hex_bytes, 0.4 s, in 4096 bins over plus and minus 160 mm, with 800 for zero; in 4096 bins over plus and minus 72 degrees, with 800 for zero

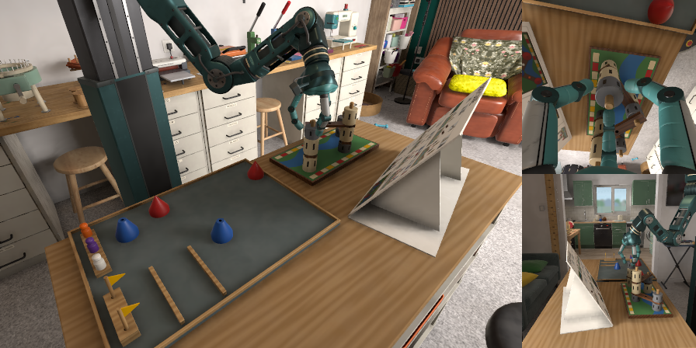R 134 314 702, 0 100 0, -31 0 95, 50, tips 0 -33 153, 29 17 152, -29 17 152. Base. Camera 470, -1 56 83, 100 2 0

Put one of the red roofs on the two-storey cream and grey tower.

98984862F8377B38AA9CA8007CC7FF82A8178097D68167FF800800800
